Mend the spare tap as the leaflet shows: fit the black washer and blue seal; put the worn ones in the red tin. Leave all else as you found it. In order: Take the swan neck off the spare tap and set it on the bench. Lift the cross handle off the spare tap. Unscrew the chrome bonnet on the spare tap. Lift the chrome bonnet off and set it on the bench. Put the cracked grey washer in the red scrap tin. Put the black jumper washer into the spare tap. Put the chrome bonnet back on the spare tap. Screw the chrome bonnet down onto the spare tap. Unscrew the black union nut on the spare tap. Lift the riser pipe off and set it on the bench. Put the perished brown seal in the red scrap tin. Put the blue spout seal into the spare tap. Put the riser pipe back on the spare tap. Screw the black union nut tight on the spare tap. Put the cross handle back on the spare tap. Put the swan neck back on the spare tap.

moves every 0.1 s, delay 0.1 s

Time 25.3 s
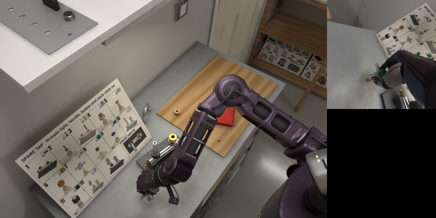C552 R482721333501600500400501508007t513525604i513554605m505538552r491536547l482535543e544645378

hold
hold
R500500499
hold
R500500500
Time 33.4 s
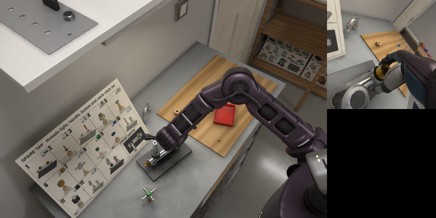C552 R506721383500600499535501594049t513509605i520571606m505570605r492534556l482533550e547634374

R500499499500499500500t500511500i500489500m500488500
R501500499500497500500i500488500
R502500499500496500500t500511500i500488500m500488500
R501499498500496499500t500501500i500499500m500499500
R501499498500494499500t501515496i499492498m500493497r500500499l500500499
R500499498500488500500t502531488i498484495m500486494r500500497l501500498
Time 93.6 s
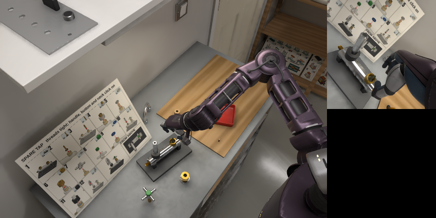C552 R505713385501600500418501557021t513515591i514561592m505536563r492533555l482533550e578647406

R500517499t500501500i500499499
R500513499t500497499i501495498m500500498r500501499l500500499
R500506499t501500500i500498500m500501500r500501500l500500501
Rt500503500r500500501l500500501
Rm500500501
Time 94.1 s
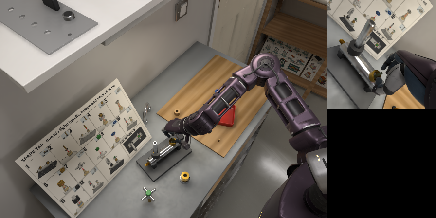C552 R505720385501600500418501557013t514520590i515555590m505536562r492534555l482533549e577652407

Rt500501499i501497499r500499500l500500499
Rt500504498i501493498m500500498r500500498l500500498
Rt500501500i500499500m500500499r500500499l500500499
R501499499i499503501m500500501r500500501l500500501
Rm500500501r500500501
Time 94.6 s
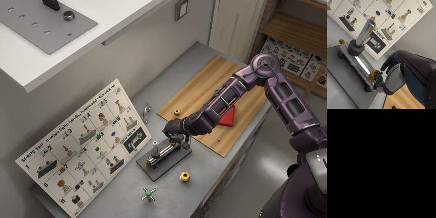C552 R505720385501600500418501557006t514525589i515551590m505537561r492534554l482533549e577652407

R500499499
hold
hold
R499500498t501505500i501495500
R499501498
R499501498t500504500i500495500
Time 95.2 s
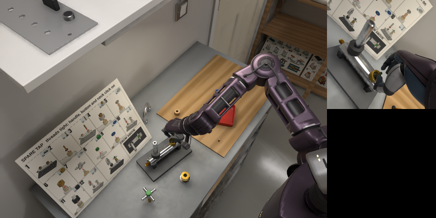C552 R504720385501600500418500557007t514525590i515554592m505537562r492533555l482533550e577652407

Ri500495500
Ri501495500
Rt500502500i501495500
Rt500503500i500495500
Rt500499500i500499500
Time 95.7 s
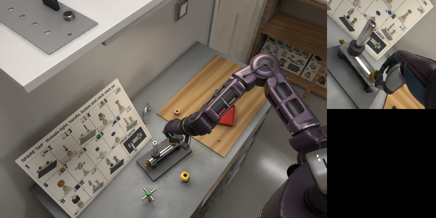C552 R504720385501600500418501557000t514529590i516546592m505536562r492533555l482533550e577652407

Rt500501499i500499499m500500499r500500499l500500499
Rm500500498r500500498l500500498
Rt501504499i501497499m500500497
Rr500500498l501500498
R500497498m500500498r500501498l501501498
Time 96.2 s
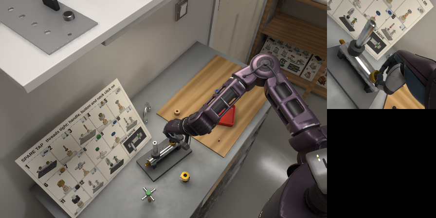C552 R504720385501600500418501557000t514530590i516545592m505537560r492533554l482533549e577652407

R500495498t500502499
R500492499i500497498
R500489499
R500488498
R500489498
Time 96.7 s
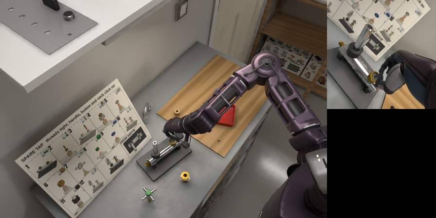C552 R504717385501600500418501557000t514530590i516545592m505537558r492534552l482534547e577650406

R500493498
hold
hold
hold
R511497507
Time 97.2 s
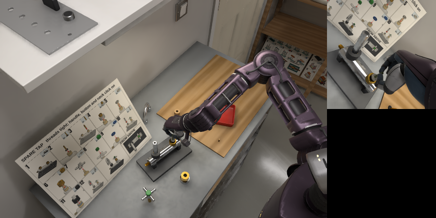C552 R504714384501600500418500557000t514530590i516545592m505537558r492534552l482534547e578648406

R523495516
R534494524500501500500e541497510
R539495528
R541497529
R541499528
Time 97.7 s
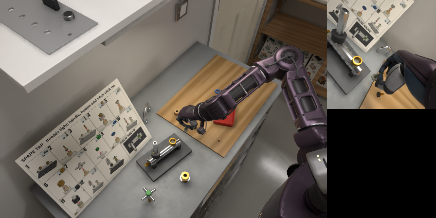C552 R519712396500600500418500558000t514530590i516545592m505537558r492534552l482534547e594648411

R540502528500501499500
R539506529
R537508530
R537509530500501500500
R537509530
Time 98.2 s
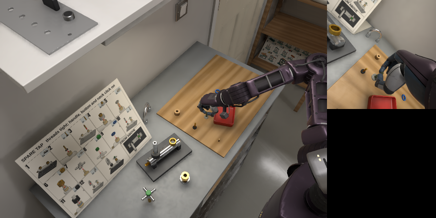C552 R540715412501600500419501558000t514530590i516545592m505537558r492534552l482534547e622656411

R538510530
R538510530501501499500
R536511529
R530512525
R523512519500501500500
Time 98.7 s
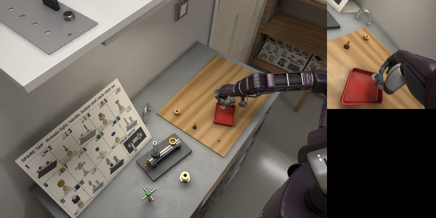C552 R560720429501600500420501559000t514530590i516545592m505537558r492534552l482534547e643667404

R512507510
R503502503
hold
hold
hold
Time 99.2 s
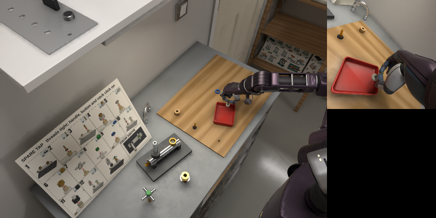C552 R564723433501600500420501560000t514530590i516545592m505537558r492534552l482534547e648670402

hold
R499500499
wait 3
R499507500
R499514501
R499519501
R499519500
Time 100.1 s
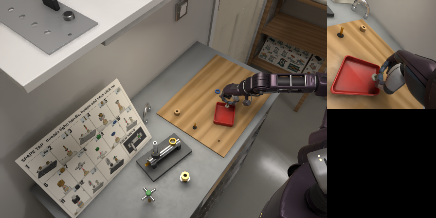C552 R564726433501600500420501560000t514530590i516545592m505537558r492534552l482534547e647670402

R500516499
R500512498
R500506499
hold
R500500499
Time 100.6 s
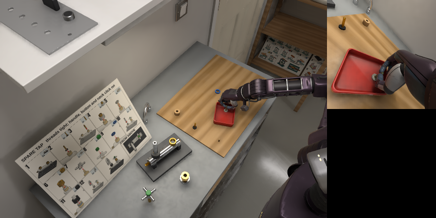C552 R564733433501600500420501560000t514530590i516545592m505537558r492534552l482534547e646670403

hold
Rt501502499i500499499
R499501500t500501500i500499500
R499502500t500499500i500501500
Rt500496500i500503500
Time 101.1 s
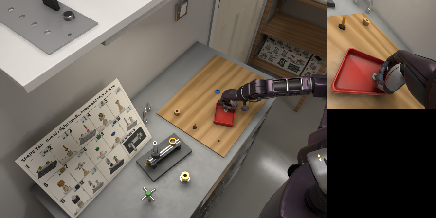C552 R564734433501600500420501560000t514530590i516545592m505537558r492534552l482534547e646670403

Rt500494500i500505500
Rt500492501i499510500m500500502r500500502l500500501
R499498499t500498500i499507500m500500503
R499489499m500500503l500500501
R499480498r500500502l500500501
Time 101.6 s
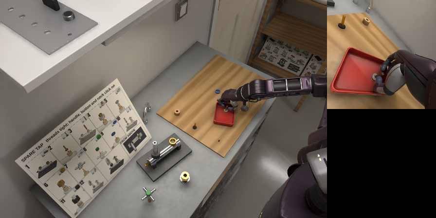C552 R564734434501600500420501560010t514523591i515554592m505536560r492534553l482534548e645670403

R494477495500501500500m500500501l500500501
R485479491500503500500l500500501
R472484485500505499500
R462489480500507499500l500499501
R457493476500509500500
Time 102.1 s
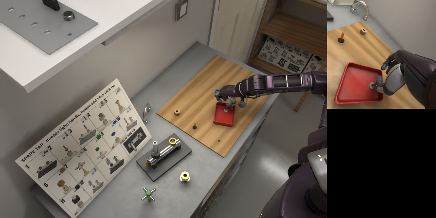C552 R558724430501600500423501563008t514524590i515555592m505536562r492534555l482534549e642668405

R456494475500510500500
R457496473500510500500
R460498473500510500500
R466503477500509501500
R474506483500507501500
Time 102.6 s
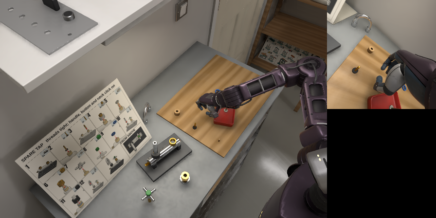C552 R536722417502600500435501576008t514524590i515555592m505536562r492534555l482533550e616661413

R486505491500504500500
hold
hold
hold
R500499498
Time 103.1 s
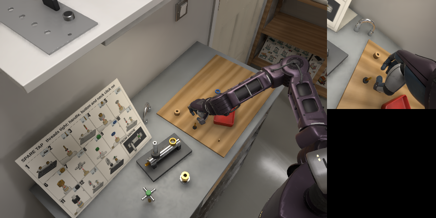C552 R529723413501600499440501580008t514524590i515555592m505536562r492534555l482533550e605661414

hold
R499506497
R499517496
R499523496
R500523497
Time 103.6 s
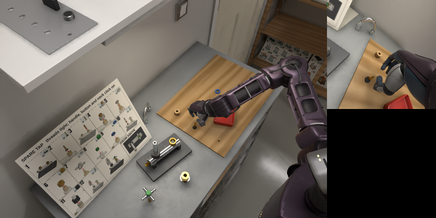C552 R529727412501600499440501580008t514524590i515555592m505536562r492534555l482533550e604662414

R500517498
hold
R500502499
hold
hold
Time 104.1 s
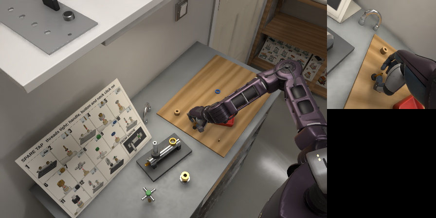C552 R529734411501600499440501580008t514524590i515555592m505536562r492534555l482533550e603666414

hold
Rt500504500i500495500
R501500499501501500500
Rt500504500i500495500
R500500498500500500500i501495500
R500500498i500495500
